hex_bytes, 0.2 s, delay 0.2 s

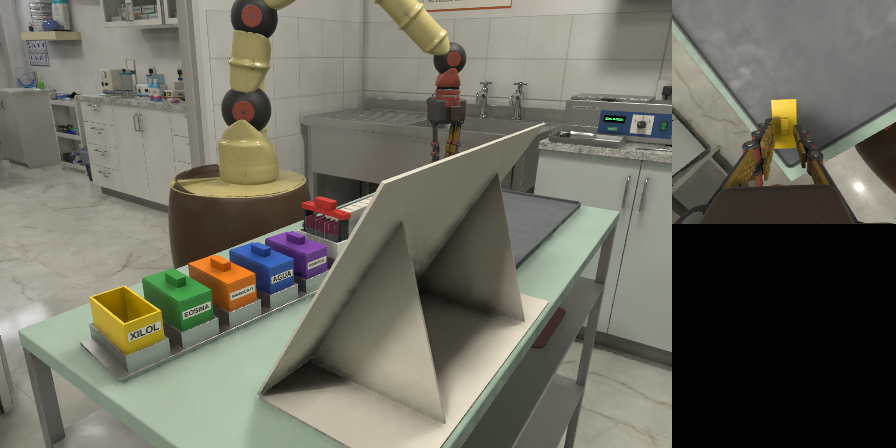R 292 292 1339, 1 100 -1, -93 0 -36, 30. Base. Camera 1226, 0 32 95, 100 0 0

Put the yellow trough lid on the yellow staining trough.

800800800800800800C52800800800
